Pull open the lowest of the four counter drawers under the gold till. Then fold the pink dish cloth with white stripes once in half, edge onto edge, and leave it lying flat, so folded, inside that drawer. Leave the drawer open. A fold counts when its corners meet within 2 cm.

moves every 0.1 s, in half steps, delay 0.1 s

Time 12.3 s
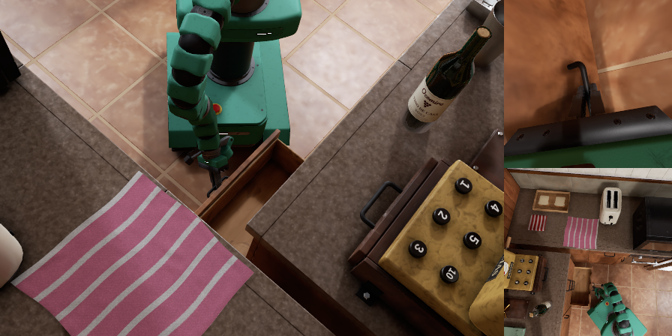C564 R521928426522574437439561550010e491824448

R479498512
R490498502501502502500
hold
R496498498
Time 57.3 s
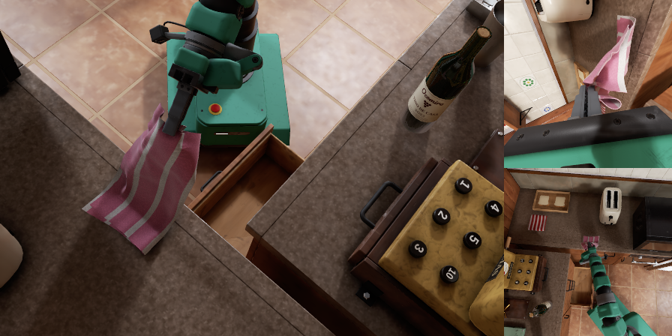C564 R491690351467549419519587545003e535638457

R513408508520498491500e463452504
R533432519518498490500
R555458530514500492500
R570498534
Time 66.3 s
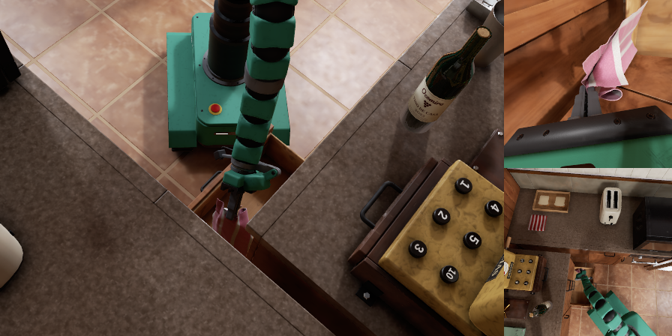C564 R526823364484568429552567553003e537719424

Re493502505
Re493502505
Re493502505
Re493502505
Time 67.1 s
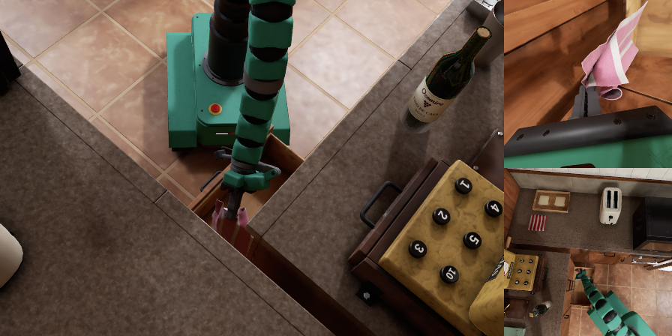C564 R526823363484568429552567553003e536719424

hold
hold
hold
hold
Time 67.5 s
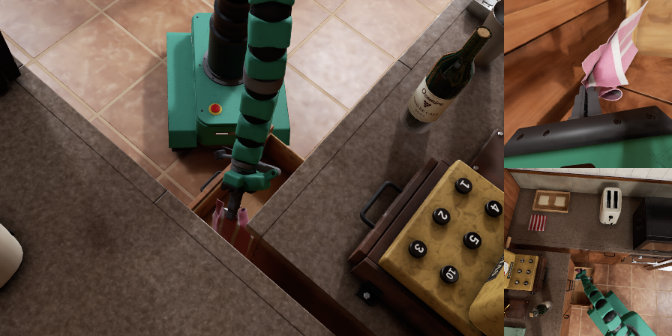C564 R526823363484568429552567553003e536719424

hold
hold
hold
hold
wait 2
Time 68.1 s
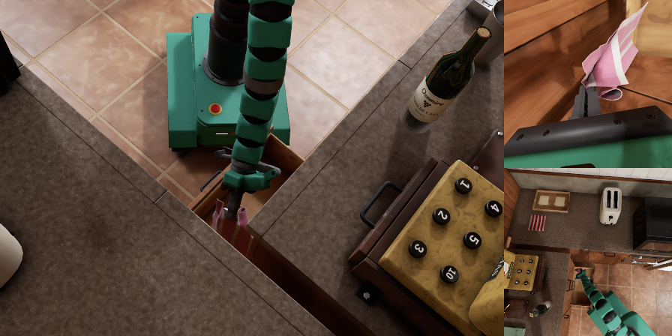C564 R526823363484568429552567553003e536719424

hold
hold
hold
hold
hold
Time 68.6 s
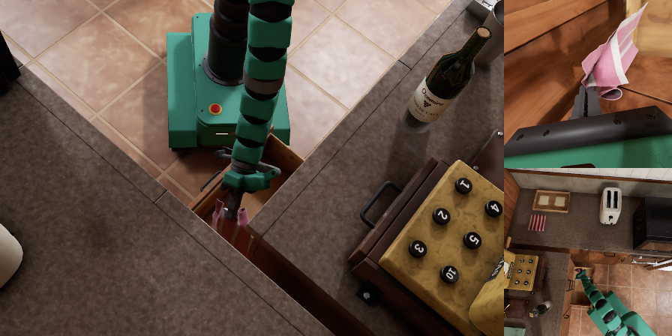C564 R526823363484568429552567553003e536719424

R498494501502494506500
R498490501504488512500
R500486500503486515500
R501486502503484518500
R501486502504484517500
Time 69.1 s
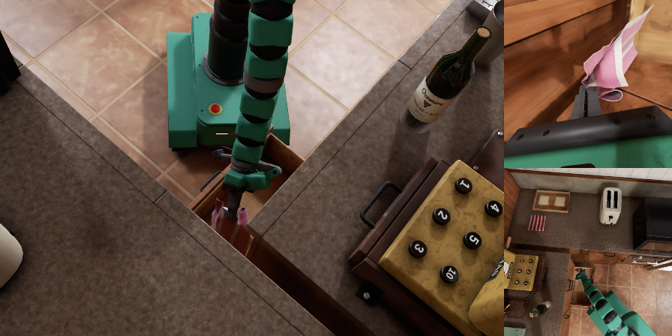C564 R526822363484568429543570557003e536718424

R500488500504486512500
R497492500501492509500
R498496501
hold
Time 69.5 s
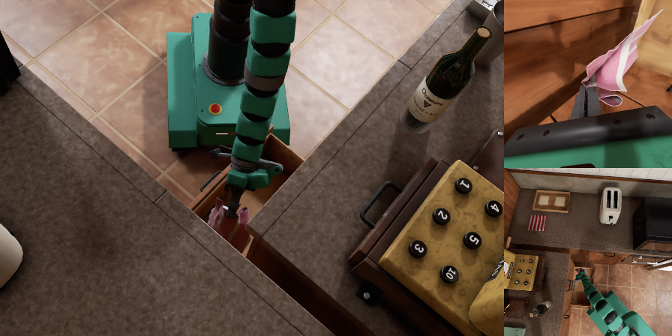C564 R525820363484568429530572562003e537716424

hold
hold
hold
R501498502
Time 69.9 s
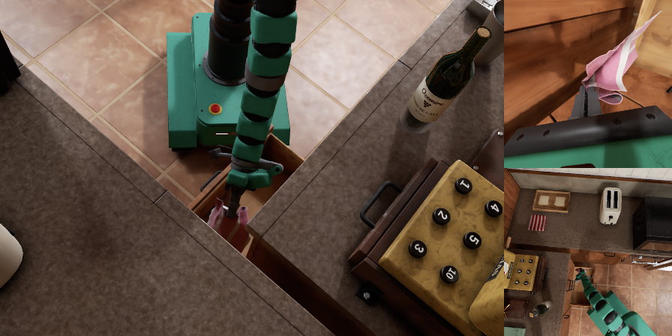C564 R526820363484568429530572562003e537716424

R501504502
R500514500
R500522500
hold
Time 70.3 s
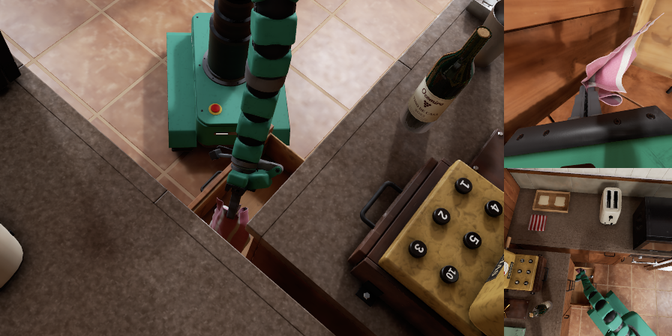C564 R526822363484568429530572562003e537718424

hold
hold
hold
hold
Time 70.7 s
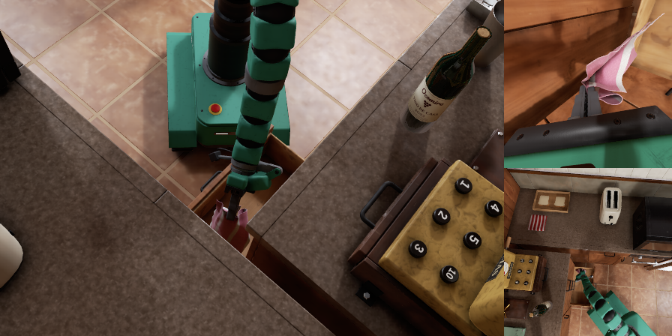C564 R526824363484568429530572562003e537720424

hold
hold
hold
hold
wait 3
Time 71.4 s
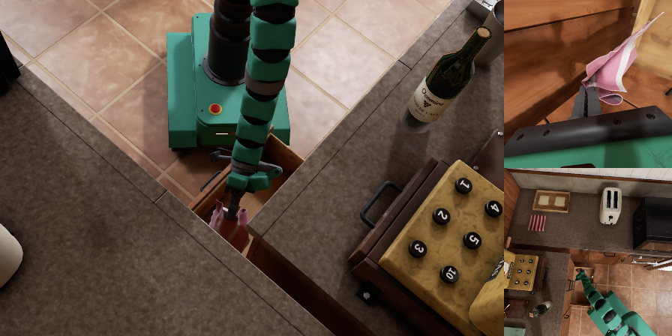C564 R526824363484568429530572562003e537720424

hold
R500512500499502498500
R500530500499504496500
R500548500498506494500
R500556500497506492500
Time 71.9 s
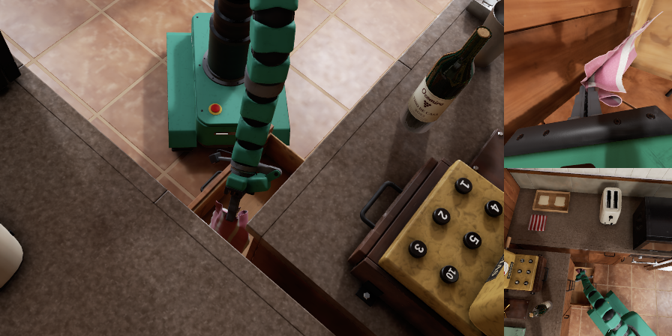C564 R526827363484568429532572562003e537723423

R500572500498508490500
R498586504498510490500
R498586501498510490500
R498584501498510490500
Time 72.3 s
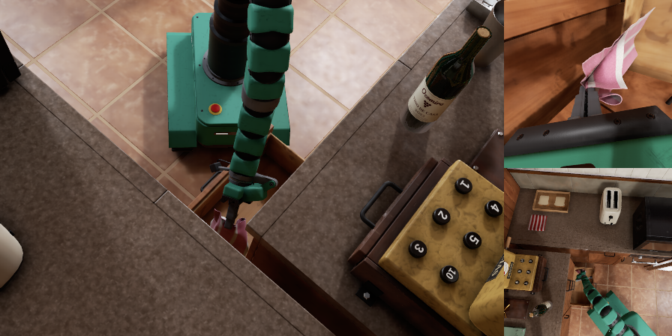C564 R526843363484568429540571558003e538739422

R500574503498508490500
R500558503496508491500
R500542503498506494500
R500528503499504496500
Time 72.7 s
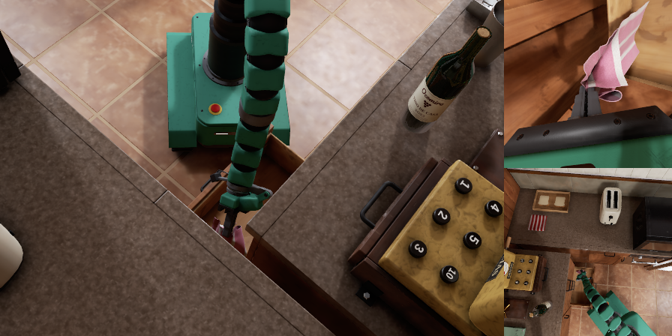C564 R525859363484568429549568554003e538755422

R499510498
hold
hold
hold
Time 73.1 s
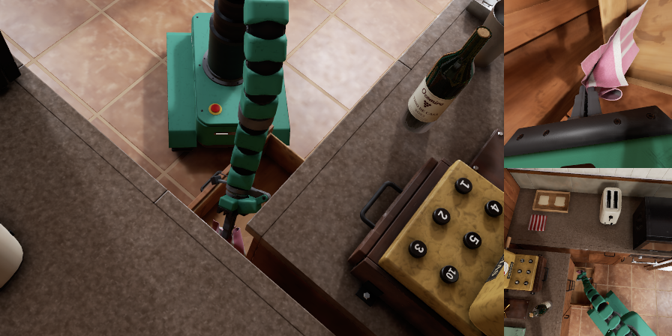C564 R525863363484568429551568553003e538759423

hold
hold
Re499500498
hold
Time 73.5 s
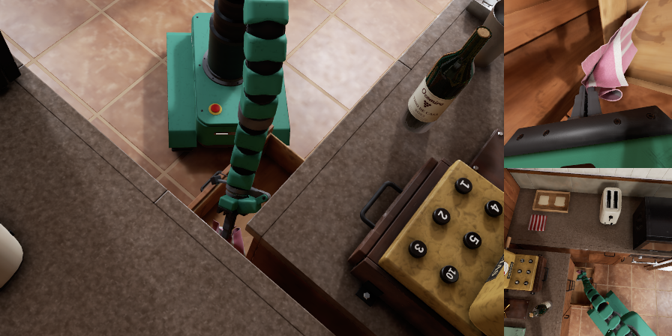C564 R525863363484568429551568553003e537759423

Re499498498
Re500498497
Re500498497
Re500498497
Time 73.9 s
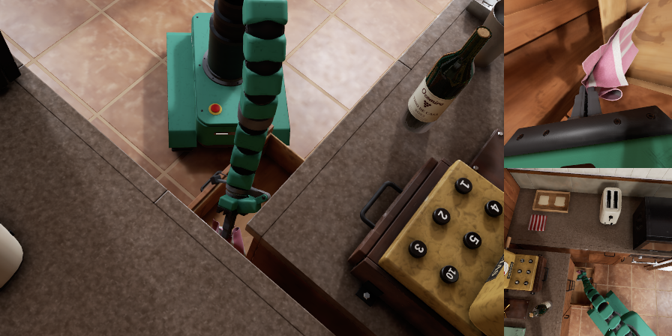C564 R525864363484568429551568553003e537759422

Re500500497
R500498503e500498497
Re500500497
Re500496497
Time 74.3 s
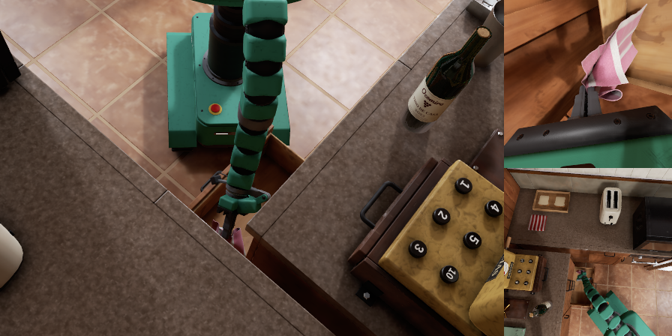C564 R525864363484568429551568553003e537759422

Re499500498
Re502500499
hold
hold
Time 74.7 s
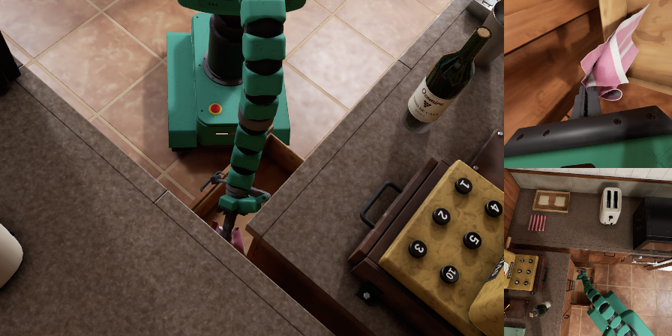C564 R525863363484568429551568553003e538759422

hold
hold
hold
hold
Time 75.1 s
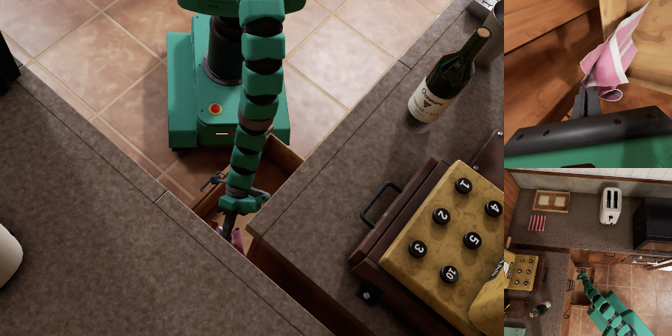C564 R525863363484568429551568553003e537759422

hold
hold
hold
hold
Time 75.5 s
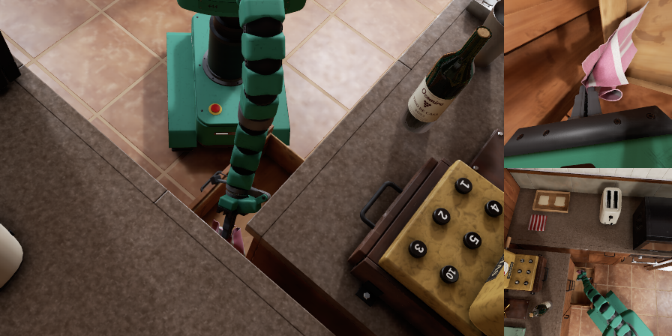C564 R525863363484568429551568553003e537759422

hold
hold
hold
R500496500
